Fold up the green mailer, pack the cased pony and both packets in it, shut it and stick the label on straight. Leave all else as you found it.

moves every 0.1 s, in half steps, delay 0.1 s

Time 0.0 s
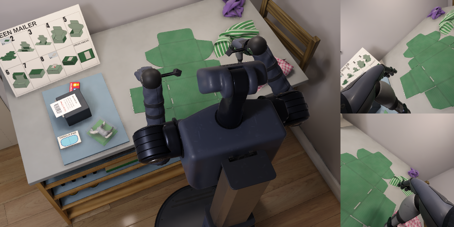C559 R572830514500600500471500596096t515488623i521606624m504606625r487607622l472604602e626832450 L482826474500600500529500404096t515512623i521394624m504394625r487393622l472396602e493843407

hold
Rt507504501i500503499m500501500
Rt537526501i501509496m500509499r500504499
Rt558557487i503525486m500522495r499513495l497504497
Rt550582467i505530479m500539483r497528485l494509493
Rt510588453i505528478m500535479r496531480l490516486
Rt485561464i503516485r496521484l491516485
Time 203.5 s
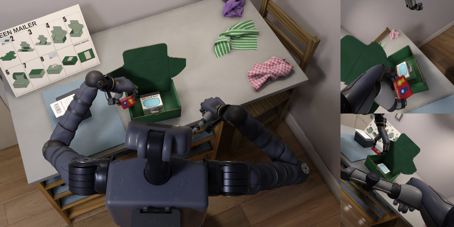C559 R538834443492599511444487582016t622501531i520537610m507528598r495528597l474540596e617830384 L460847472501600501412501453054t515490625i521422625m504422626r487429621l473426609e394838406

Rl499498499 L602502550501528498500t502475496m500510497
L588516544500526500500
Rl499499500 L560542534500518500500
Rl499499500 L532558521501510498500
Rl499499499 L510556510
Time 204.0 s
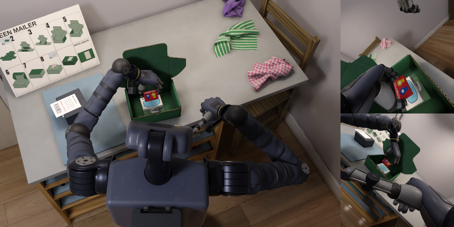C559 R539834443492599511444487582016t622501531i520537610m507528598r495528597l474540596e617830384 L482853483501600500404501474054t515490624i521422625m504422625r487429621l473426609e414835422

Rl499498499 L499546504
Rl499498499 L499540502
Rl499498500 L500530500
Rl499499500
Rl499499499 L498504499
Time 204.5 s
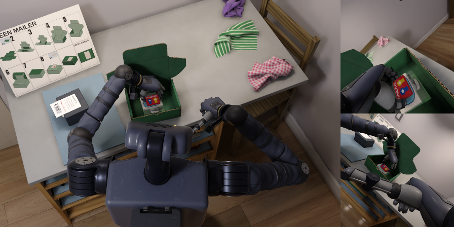C559 R538834443492599511444487582016t622501531i520537610m507528598r495528597l474540596e617830384 L483863484502600500403502474054t515490624i521422625m504422625r487429621l473426609e415839419

Rl499499499
Rl499498499
Rl499498500 Lt501486499i500507499m500505499
Rl499498500 Lt500499500i500501500m500501500
Rl499499499 L497502500t500501500i500499500m500499500r500498500l500498500
Rl500499499 L498500499t500503500i500498500m500498500r500497500l500497500
R501500508502498501500 L498490499t500503500i500496500m500496500r500495500l500495500
R504498527505496504500l499499500 L500468500t500505500i500492500m500492500r500490500l500490500
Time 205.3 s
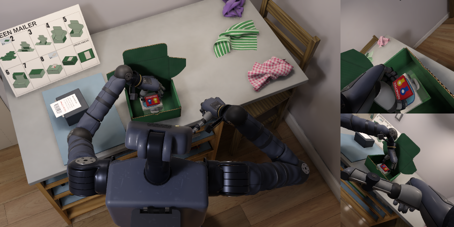C559 R538834443492599511444487582016t622501531i520537610m507528598r495528597l474540596e617830384 L483863484502600500403502474058t515493624i521420625m504420625r487427621l473424609e415839419

R508500548508494506500l499499500 L501446498t500512500i500485500m500485500r500483501l499481497
R509502567509492508500l499499500 L502434491t500509500r500483500l499484496
R511504579512492510500l499498499 L488434480503494497500t500505500r500486500
R510502583514490511500l499498499 L460444470506482492500
R507500583514490511500l499498499 L437460464509472489500t500499500
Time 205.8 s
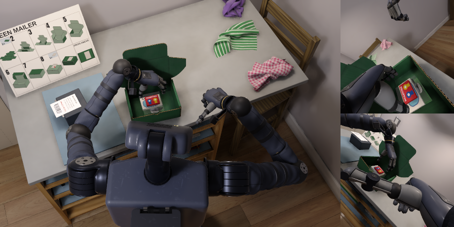C559 R540835457486597517440478577016t622501531i520537610m507528598r495528597l474540596e615831385 L482849482503600501404503473085t515504624i521404626m504404625r487406622l472406607e413835421

R507498583514490511500l499498499 L428474464509470486500
R508498582514490511500l499499500 L429482467510470485500
R511498579514492509500l499499500 L429486470510468485500e443524425
R508500566512492507500l499499500 L426488470510468488500e447522420
R506500549509494508500l499498499 L424490469510468488500
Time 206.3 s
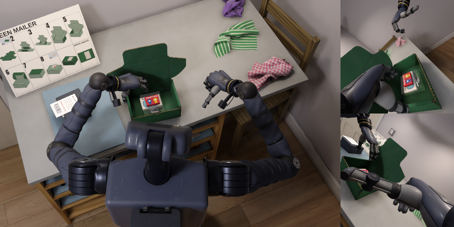C559 R542834480474593526436463568016t622501531i520537610m507528598r495528597l474540596e610834393 L464842473513598513416518448084t515503624i521404625m504404625r487403622l473406608e396841404

R505498532506496505500l499498499 L426490468510468488500
Rl499498499 L425488465509468486500
L427488466510468485500
Rl499499499 L427488466511468486500e478510404
Rl499499499 L434488470509472489500e489510416
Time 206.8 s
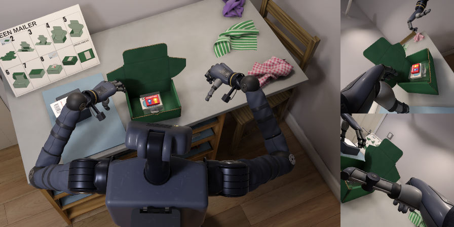C559 R543834488470591530435458563016t622501531i520537610m507528598r495528597l474540596e607835396 L444838465520594528439534429084t515503624i521404625m504404625r487403622l473406608e383844380

Rl499499500 L447490477506478492500e498508436
Rl499498500 L465494486505484494500e501506457
Rl500498500 L484498494e501504480
Rl500498499 L496500499e501500496
Rl499499499
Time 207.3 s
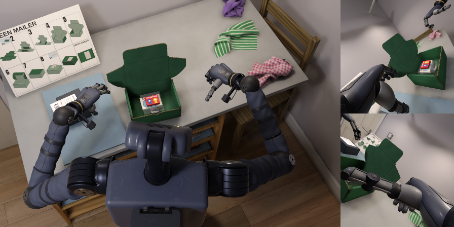C559 R543834487470591530435458564016t622501531i520537610m507528598r495528597l474540596e607835396 L432836460521590537455543422084t515503624i521404625m504404625r487403622l473406608e382846364

Rl499499499
Rt500502502i500504503m500500501l499499500
Rt501521511i501525512m498512514r499502503l499499500
Rt490555527i503565512m495547531r490524521l494507506
Rt465581534i506591490m496598520r484567527l484532511
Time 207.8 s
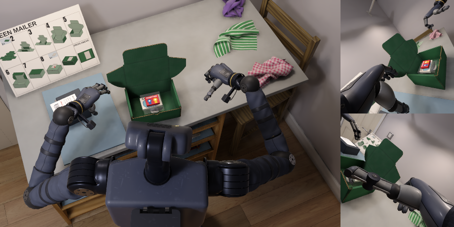C559 R543834487470591530435458564016t623512538i520552619m506534608r495529599l474541597e607835396 L432836460521591537455543422084t515503624i521404625m504404625r487403622l473406608e382846364

Rt437579531i505573479m499603494r486600504l483562502
Rm502577471r493586483l493570484
Ri501512490m502530480r502551474l501545482
Ri501508492m501512489r505518485l503521485
Rt494503500m500504496r504507493l502508492
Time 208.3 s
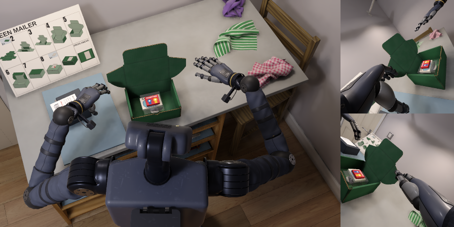C559 R543834488470591530435458564028t562601574i526639602m504650606r479640602l459616591e607835396 L432836460521591537455542421084t515503624i521404625m504404625r487403622l473406608e382846364

Rt495503500l501505496 Lt503498501i500498499
Rl501503498 Lt529481501i501490497m500492500r500497499l499496498
Lt553454489i503471487m500479498r499488497l497491496
Rl500500499 Lt553429470i505463480m500457488r497468489l493483490
Rt501500500l500499500 Lt522419454i505468478m500458483r496461481l490478484
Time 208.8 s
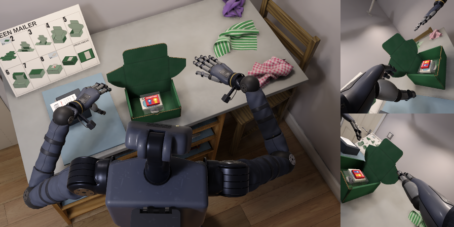C559 R543834487470591530435458564030t556604574i527644597m504653602r482645598l460623585e607835396 L432836460521591537455542421077t545485625i522391622m504395625r487399621l472404607e382846364

Lt490436460i503481484m501472484r497469480l490477479
Rl500499501 Li501491490r498484487l493486486
Rt499500500l500502497 Lt484486492m500492492r499493493
Lt492495498m500494494l499497496
R499498502496502505500t499500500l499503496 L500498500497496495500
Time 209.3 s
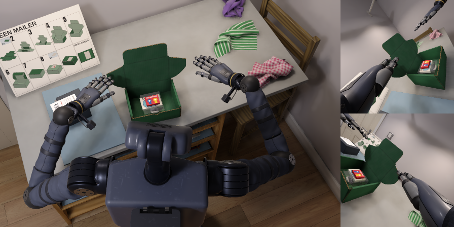C559 R543834487470591530435458564030t556604574i527644597m504654602r482645598l461620589e607835396 L432836460521591537455542422029t558398575i527357597m504349605r483356598l461380589e382846364

R496496505488508511500 L499494504493492484500
R494492508480512518500 L500490510489486475500
R492490509475512521500 L500488510487484471500t501500500
R491488508474512522500 L501488508486482470500
R491488508474514522500 L501488508484482469500t499500500
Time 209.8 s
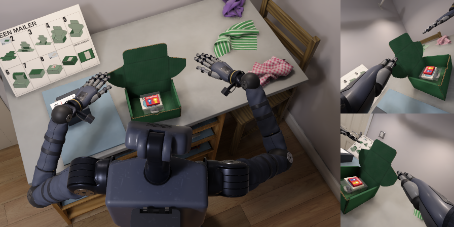C559 R542833489461590521445460573030t556604574i527644597m504654602r482645598l460620589e605835398 L432834462532589533469542415030t556396575i527357596m504347602r482355597l461380589e385848366

R491488508474514522500 L501488508485482467500t497499500
R491488508475514524500 L499488507487482469500
R492488506475514524500 L499490507487482469500t499499500
R492490506474514522500 L499488507486482470500t501500500
R492490506474514522500 L501488508486484470500
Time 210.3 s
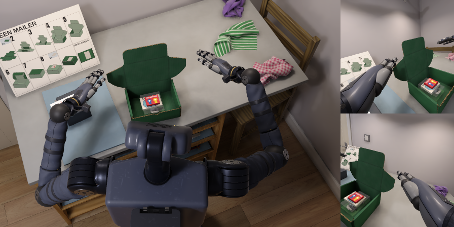C559 R539829490444583506463469588030t556604574i527644597m504654602r482645598l460620588e602836402 L433831464552580528496535407029t554396575i527357596m504347602r482355597l461380589e390852368

R492490506477514522500 L499490507487484469500t499500500
R492490506477514522500 L499490507485482467500t500500499
R492490506474514522500 L499490507484482469500t501500500e528516513
R491490505474514522500 L499490507486482470500t501500500
R491492505475512524500 L499490507487482469500
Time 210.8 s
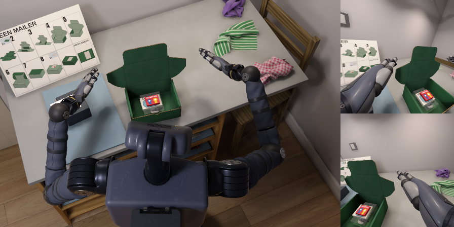C559 R536826492426567495482487598030t556604574i527644597m504654602r482645598l460621588e599836404 L434827466571565528522518404029t556396574i527357596m504347602r482355597l461380588e396856371

R491492505475512524500 L501490506487482469500
R493492505474514522500 L501490506484482469500t501500500
R493490505474514522500 L502490507484482469500
R492492506474514522500 L503490505486482470500
R489492507474514522500 L503488505487482469500t499500500
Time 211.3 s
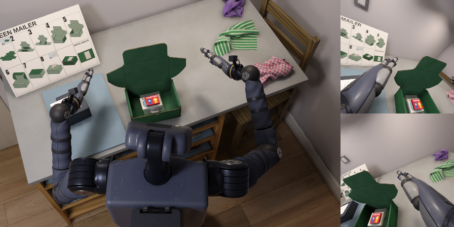C559 R533823493414550492494506600030t556604574i527644597m504654602r482645598l460621588e597838405 L434824468581548533538498408030t557397574i527357596m504347602r482355597l461379588e403859373

R489492507475514524500 L502490504487484469500
R488492508477514522500 L502492507486484470500t498499500
R484494510475516521500 L504492511486482470500
R475496521475518518500 L508494522486480470500
R465498533476518517500 L510496539485478475500t499500500
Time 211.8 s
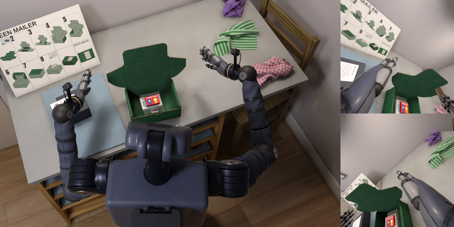C559 R529820496404527496505532595030t556604574i527644597m504654602r482645598l460621588e593840406 L435821471586527543550471418029t556396574i527357596m504347602r482355597l461379588e411862376

R454500550480520512500l500499501 L511502559485476480500
R444508565485520503500l500502497 L514506581487478487500
R439510571490520497500 L515510592488480495500t501500500e519482568
R440510567491520495500 L515510595488480498500e502476564
R449508556493518496500 L514508581490482500500e507476555
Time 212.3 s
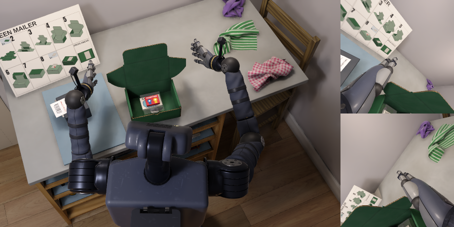C559 R517821510403521508517546587030t556604574i527644597m504654602r482645598l461620589e582838416 L439821488581521555558455432029t555396574i527357596m504347602r482355597l461379588e419861390

R460506542495514496500 L512506561494486501500e507480542
R474504525497508497500 L510504542497490500500t501500500e500486526
R488500511
hold
R501500498 Lt499500500
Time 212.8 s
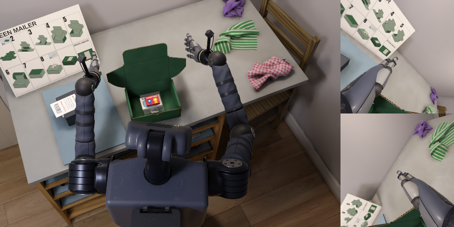C559 R508823520404524516526549583030t556604574i527644597m504654602r482645598l461621588e573835423 L441823503574524562565451442030t557396574i527357596m504347602r482355597l461379588e420856400

Ll499498497
R497500497 L506500499
R488500493 L516500500
R480500489 L523498498t499499500
R479498488 L525496495e499500502
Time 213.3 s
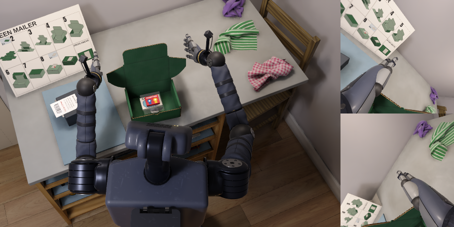C559 R506823519404524516527549583030t556604574i527644597m504654602r482645598l461621588e573835423 L443823503574524563565451442030t556396574i527357596m504347602r482355597l460379588e421856400

R483498486 L522498492t501500500e488498498
R487500481 L517498488t500500501e487500494
R492500478 L517498483t501500500e491502492
R499498476 L517498476e496504489
R500496474 L517496473t499500500
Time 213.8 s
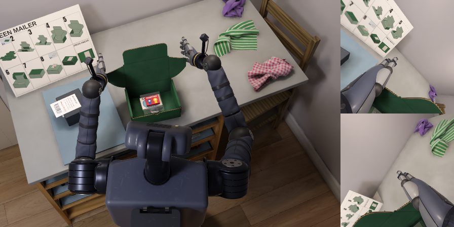C559 R503822515404524517527549583030t556604574i527644597m504654602r482645598l461621588e572837421 L449823500574524563565451442030t557396574i527357596m504347602r482355597l460379588e419857399

R500496472 L519496474l500498498
R498498467 L523496475t496499500l500498498
R494498466 L527498476t495498500l500498498
R488498467l499501498 L531498479t497499500l500499498
R481498466l500498502 L535496482500500497500t498499500e510504498
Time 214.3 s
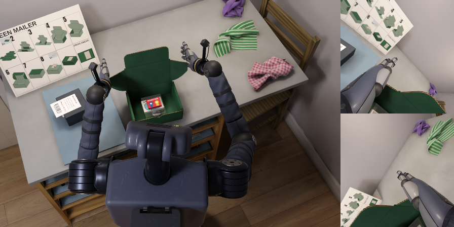C559 R503822507405525517527548583030t556604574i527644597m504654602r482645598l461623586e575840418 L453822493574525563566452442029t554395574i527357596m504347602r482355597l460375583e421858396

R477498468l499501498 L537498486t502501500e494498501
R479500472l499501497 L536500491t503501500l499501500e492498501
R478502474l498503495 L536502494l499501500e504500501
R475502477l499502495 L537500496l499500498
R475500480l499502495 L538498498l499500498e515500507
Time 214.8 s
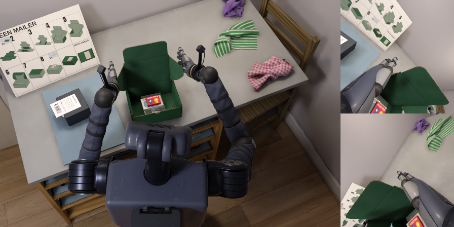C559 R498821499405525517527549583030t556604574i527644597m504654602r482645598l460622587e575843415 L462822489574525563566451442029t555396574i527357596m504347602r482355597l461378587e420858396

R474498481l499501496 L536496501l499498496e500494513
R473500483l499499498 L533498504l499498495e493492515
R470500486l499500498 L529500506l499497494
R472502487l500500499 L522500505l499496493
R473500488l501500502 L513502503l499496493
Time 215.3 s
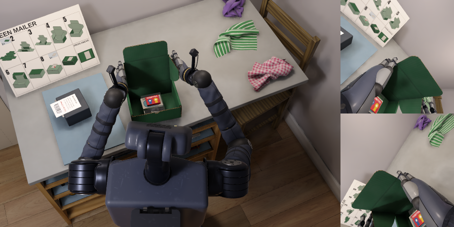C559 R492821495404525517527549583030t556604574i527644597m504654602r482645598l459623582e571845414 L470821489574524563565451442029t555396574i527357596m504347602r482355597l460377585e422857399

R479500491r500500499l501500503 L504502501l499497493
Lr500501501l499497494
R493500499r500499502l500498504 Lr500501502l499498494
Rr499499502 Lr499501502l499497493
Rr499498503 Lr499502503l499498494
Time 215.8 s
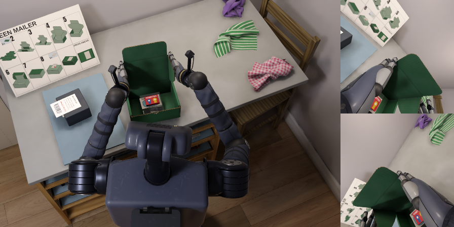C559 R489821494405525517527549583030t556604574i527644597m504654602r483647595l460626581e569846414 L471821489574525563566451442029t555396574i527357596m504347602r483353595l459373580e423857399

Rr499498502l500498504 Lr499502503l499498494
Rl500497504 Lr499504504l499499495
Rr499498502l500496505 Ll499499496
R493498499499502504500r499499500 L503500503502500494500r499504505l499499496e497500497
R490498497499508507500r499498501 L505500504503498490500r499504505l501502504e494502495
